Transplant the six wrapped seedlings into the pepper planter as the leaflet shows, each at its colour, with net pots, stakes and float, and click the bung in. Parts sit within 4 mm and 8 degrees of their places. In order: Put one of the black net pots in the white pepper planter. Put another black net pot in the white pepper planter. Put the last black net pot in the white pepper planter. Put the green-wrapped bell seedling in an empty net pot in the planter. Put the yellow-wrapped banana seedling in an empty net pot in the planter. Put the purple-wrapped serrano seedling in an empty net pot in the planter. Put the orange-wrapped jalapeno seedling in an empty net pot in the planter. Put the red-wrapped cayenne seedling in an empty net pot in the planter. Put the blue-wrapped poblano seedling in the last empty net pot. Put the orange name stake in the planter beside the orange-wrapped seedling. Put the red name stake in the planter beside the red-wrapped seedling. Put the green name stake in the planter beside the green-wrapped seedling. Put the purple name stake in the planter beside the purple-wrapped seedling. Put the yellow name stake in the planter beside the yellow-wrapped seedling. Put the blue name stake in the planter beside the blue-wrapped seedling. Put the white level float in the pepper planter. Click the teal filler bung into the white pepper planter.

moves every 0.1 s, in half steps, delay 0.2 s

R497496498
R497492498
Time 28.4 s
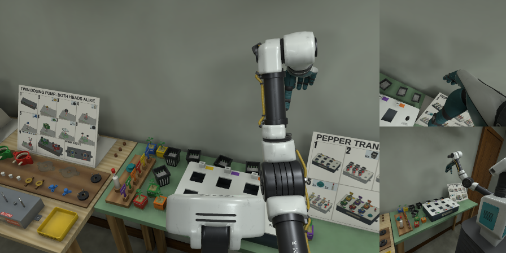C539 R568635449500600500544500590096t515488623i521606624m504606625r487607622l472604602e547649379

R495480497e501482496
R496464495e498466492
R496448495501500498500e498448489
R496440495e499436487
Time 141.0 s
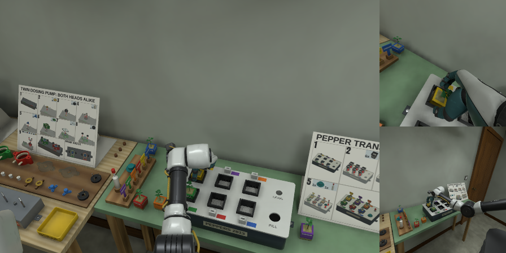C539 R497721458483598506535500594053t514513624i523580625m506582625r490541562l478539556e482682353

Rr500500502
Rr500500502
Rr500500502l501500502
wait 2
R498474496r500499501
R498448496
R507424493501500498500
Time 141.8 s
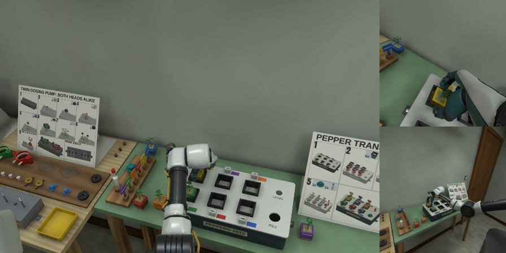C539 R497721458483598506535500594053t515513624i523581625m506581625r490541565l479539559e482682353

R520420484499500497500
R551438466498498496500
R581466450498498496500
R599490441498498496500
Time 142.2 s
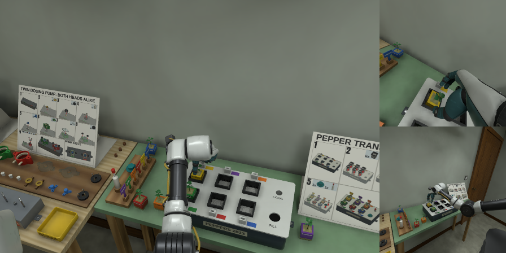C539 R499708456484599506535499594053t515513624i523581625m506581625r490540566l479539560e484681354

R601496437499498494500
R601496437497496493500
R599496436497496493500
R600496439
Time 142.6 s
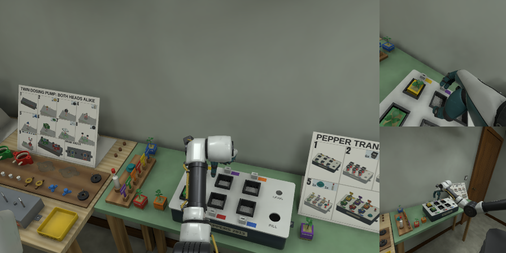C539 R518706445488599505533499594053t515513624i523581625m506581625r490540566l479539560e498687347

R600496439498498496500
R601496437497498493500
R601498437497498493500
R601502437497498493500
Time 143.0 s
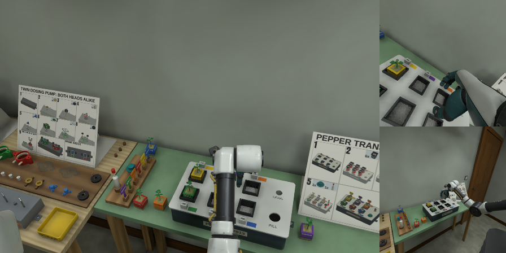C539 R538706434491600504532499595053t515513624i523581625m506581625r490540566l479539560e514690338

R600502439499496494500
R601506437499496494500
R600512439499498494500
R597520439498498496500
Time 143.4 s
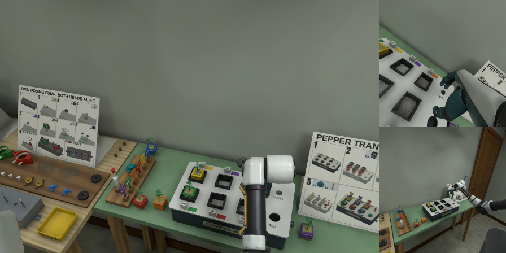C539 R558707422495600502530499596053t515513624i523581625m506581625r490540566l479539560e530688326

R593528442498498496500
R582538448499498494500
R562546460
R539548473499498497500
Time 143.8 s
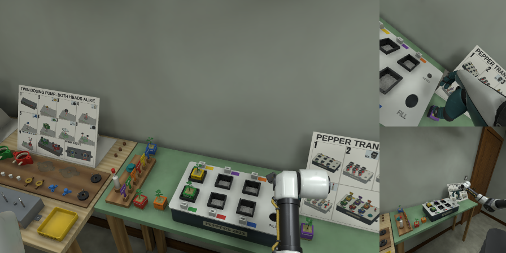C539 R577712411498600501528500596053t515513624i523581625m506581625r490540566l479539560e542683315

R520542484
R506526494499500497500
R501516496
hold
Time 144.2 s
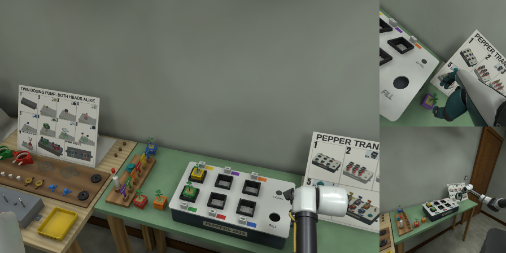C539 R585721406499600500527500596053t515513624i523581625m506581625r490540566l479539560e543683312

hold
hold
hold
hold
R497496501
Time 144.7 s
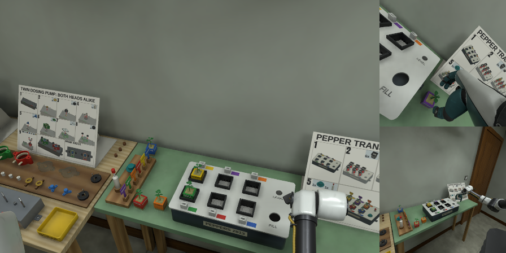C539 R585722406500600500527500596053t515513624i523581625m506581625r490540566l479539560e543684311

R497494501
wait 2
R497496498
hold
R497498498
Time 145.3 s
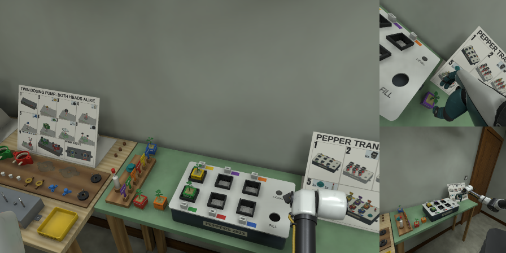C539 R585722406500600500527500596053t515513624i523581625m506581625r490540566l479539560e543684312

R497508498
R497524498
R497544498
R498558499500502500500
R498554499
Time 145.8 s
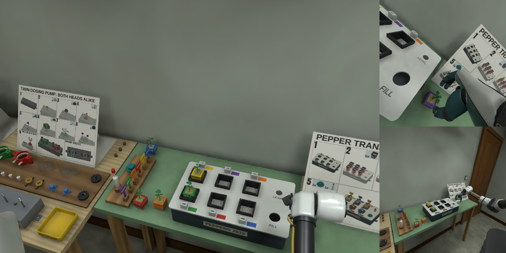C539 R585726406500600500527500596053t515513624i523581625m506581625r490540566l479539560e542685312

R498542499
R498526499
R497518498
R497510498
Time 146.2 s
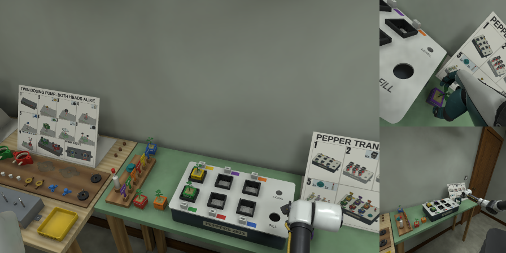C539 R585736406500600500528500596053t515513624i523581625m506581625r490540566l479539560e538688314

R498504496
hold
hold
hold
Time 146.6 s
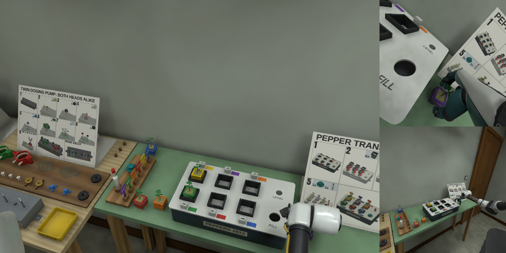C539 R585738406500600500528500596053t515513624i523581625m506581625r490540566l479539560e538689314

R498496499t500512500i500488500m500488500
hold
Rt500511500i500488500m500488500
Rt500499500i500501500m500501500
Rt500504499i500500499m500500499r500501499l500500499
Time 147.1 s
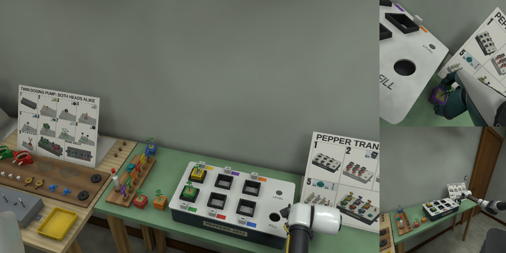C539 R585738406500600500528500596035t515521625i524571625m506571625r490540566l479539560e538689314

R497496498t501509498i499498499m500498498r500500497l500500497
Rt501510497i499496499m500496498l501500497
Rt501511498i499494500m500494499r500500497
Rt500510498i500493499r500500497l501501498
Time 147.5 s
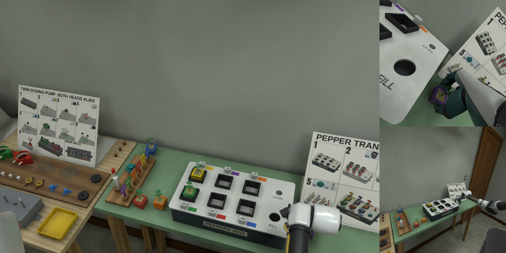C539 R585738406500600500528500596034t515522624i523572625m506572625r490540564l479539557e538689314

Rm500494499l501500498
Rr500500497l500500498
R497494498i499495499l500500498
R497480498r500501497l500500498
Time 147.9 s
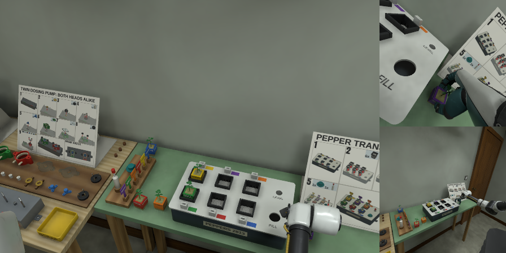C539 R585738406500600500528500596034t515522624i524571625m506571625r490540561l479540555e538689314

R497462498
R494436501r500501498l500501498
R489416505
R473398516
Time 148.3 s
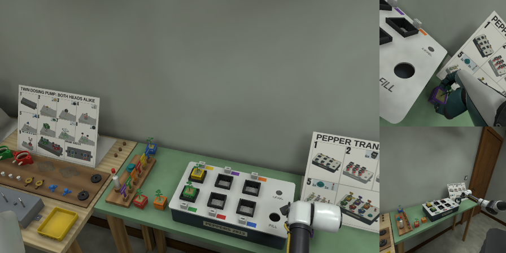C539 R585733406500600500528500596034t515522624i523571625m507571625r490541558l479540552e539687313

R456392526t501510498i500495499r500501499l500501499
R433402540500502500500
R418418552
R404442562499502502500r499501499
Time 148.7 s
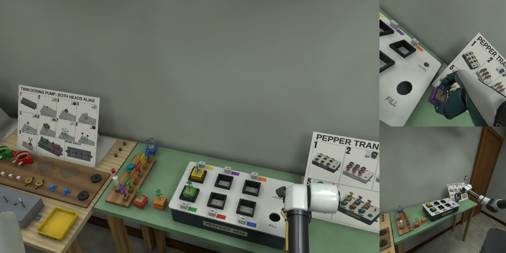C539 R578714411501600500529499596034t515522624i524571625m507571625r490542557l478541551e540685316

R399456566500502500500
R393474568500502500500
R394484567500502500500
R394492567500502500500
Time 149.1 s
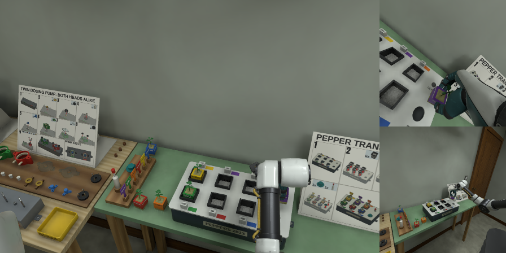C539 R559706424500600500530500595034t515522624i524571625m507571625r490542556l478542551e526688331

R391494567500502500500
R390496569500502500500
R394496567500502500500
R403498561501502498500
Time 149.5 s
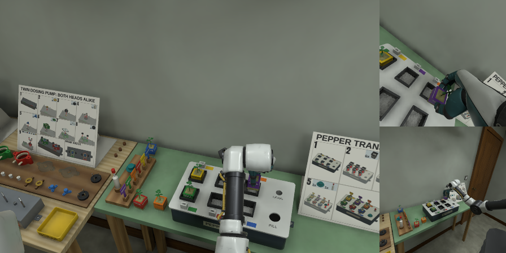C539 R539705437500600500532500595034t515522624i524571625m507571625r490542556l478542551e508687344

R417500550501502498500
R437508538
R459514523500502500500
R479516510
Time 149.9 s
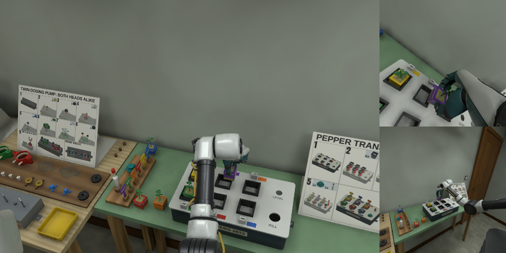C539 R522706448500600500533500595034t515522624i524571625m507571625r490542556l478542551e494682352

R491510503
R497504498
hold
hold
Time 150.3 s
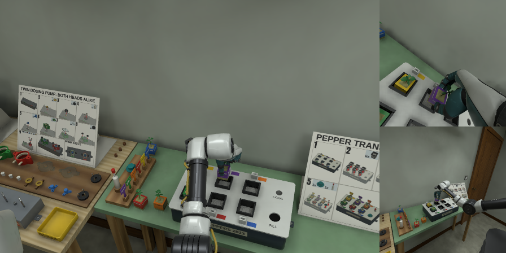C539 R520709450500600500533500594034t515522624i524571625m507571625r490542556l478542551e492682352

hold
hold
R498510499500502500500
R499526497500504500500
R498540496
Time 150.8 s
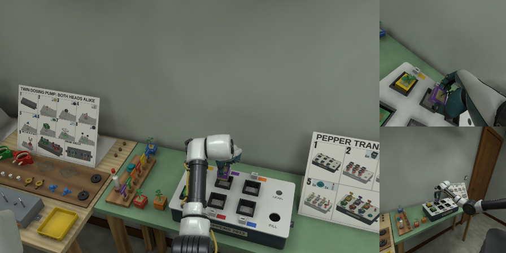C539 R520710449500600500534500594034t515522624i524571625m507571625r490542556l478542551e492682352

R498540496
R497534498
R497526498
R497516498
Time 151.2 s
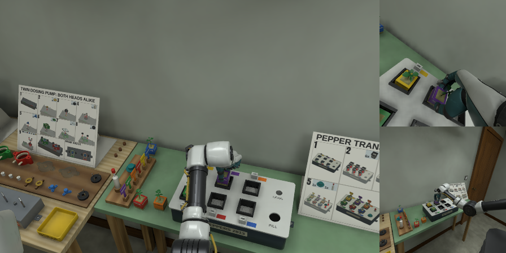C539 R520718449500600499535501594034t515522624i524571625m507571625r490542556l478542551e492684351

R498510496t501508499i499496499m500496499
Rt500503500i500499500m500498500
R498498499t500499500i500501500m500501500
R498496499t500497500i500503500m500503500
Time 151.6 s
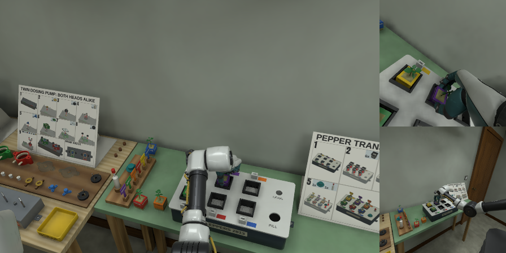C539 R520721449500600500535500594035t515521624i524571625m507571625r490542556l478542551e491685350

Rt500495500i500505500m500505500
Rt500491500i500509500m500509500r500500503l500499504
Rt500494500i500507500m500507500r500499504l500499503
Rr500498507l501498506
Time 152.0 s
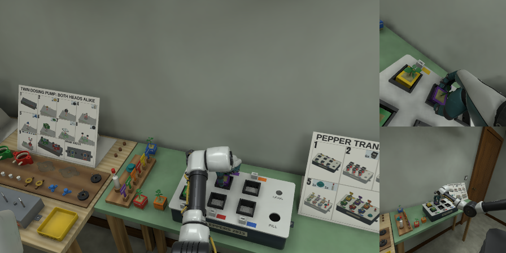C539 R520721449500600500535500594046t515516624i524577625m507577626r490542557l478541552e491685350

Rr500500504l501499503
Rr500500504l500500503
Rl500500502
Rr500500502
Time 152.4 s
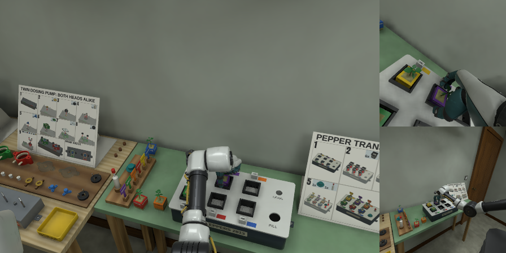C539 R520721449500600500535500594053t515513624i524581625m507581625r490541563l478540557e491685350

hold
Rr500499501l501500501
hold
Rr500499501
hold
hold
R499496497
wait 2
R498476496
R498454496
R498428499
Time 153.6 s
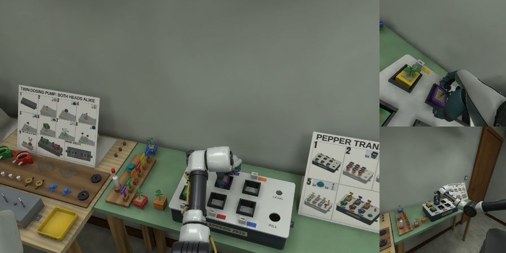C539 R520721449500600500535500594053t515513624i524581625m507581625r490540566l479539559e492685350

R498418496501502498500t500502500i500499500m500499500
R496418488499508497500t500506500i500497500m500497499r500500499l500500499
R493426478496512495500t500501500i500499500m500499500r500500501l500500501
R492448473496512495500
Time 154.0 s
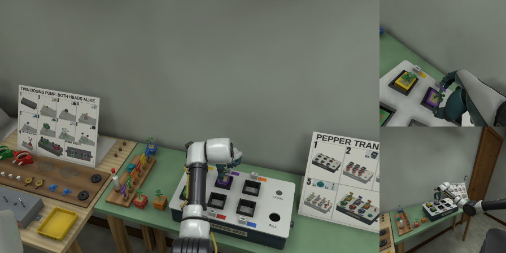C539 R520708449501600500536500593052t515513624i524580625m507581625r490540566l479539559e492682352

R492472473496510495500t500498500r500500501l500500501
R496490481
hold
hold
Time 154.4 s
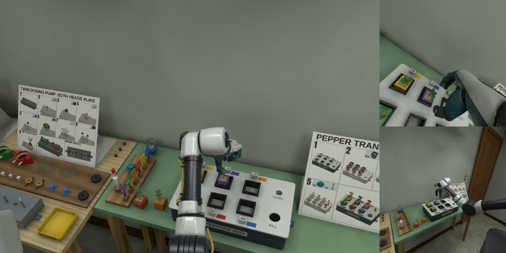C539 R519700444503600498543500590050t515514624i524579625m507580625r490540567l478539560e489683352

hold
R497496498
B499500504
B498501516
